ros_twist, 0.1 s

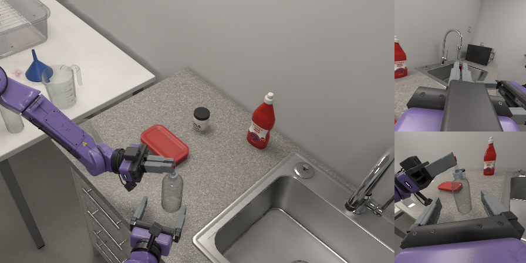R 537 -135 115, 84 53 -13, 53 -85 0, 94. L 602 -82 187, 52 -82 24, -85 -53 -1, 7. Camera 175 -523 975, 52 44 -73, 71 -70 8

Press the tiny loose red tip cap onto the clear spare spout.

right_twist: {linear: {x: 0.000, y: 0.000, z: 0.000}, angular: {x: 0.00, y: 0.00, z: 0.00}}
right_gripper: {position: 0.094}
left_twist: {linear: {x: 0.000, y: 0.000, z: 0.000}, angular: {x: 0.00, y: 0.00, z: 0.00}}
left_gripper: {position: 0.005}
